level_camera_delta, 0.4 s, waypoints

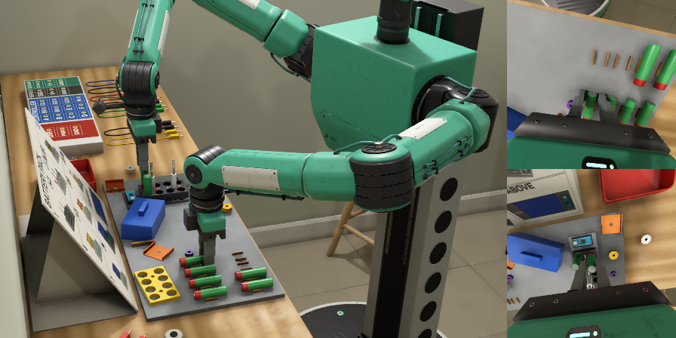R -232 817 1577, 0 100 0, -32 0 95, 17. L -69 892 1310, 0 100 0, 32 0 -95, 27. Camera 1767, 1 46 89, 100 -3 0

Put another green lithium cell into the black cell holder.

R500509501500500500483 L500500500
